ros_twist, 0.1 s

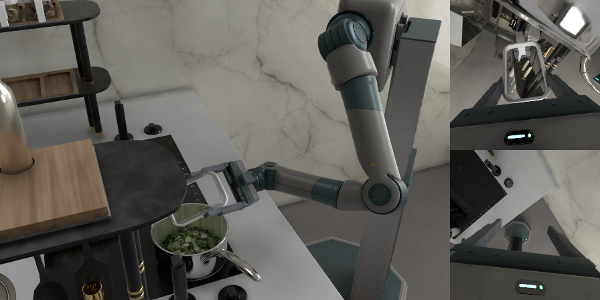R 675 -57 552, 0 0 -100, 0 -100 0, 128. L 316 661 218, 44 87 22, -66 47 -58, 102. Camera -174 1532 999, 36 -76 -54, -91 -42 -2

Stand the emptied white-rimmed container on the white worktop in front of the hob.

right_twist: {linear: {x: -0.004, y: -0.001, z: 0.002}, angular: {x: 0.00, y: 0.00, z: 0.00}}
right_gripper: {position: 0.128}
left_twist: {linear: {x: 0.144, y: -0.047, z: 0.082}, angular: {x: -0.25, y: -0.06, z: -0.09}}
left_gripper: {position: 0.092}
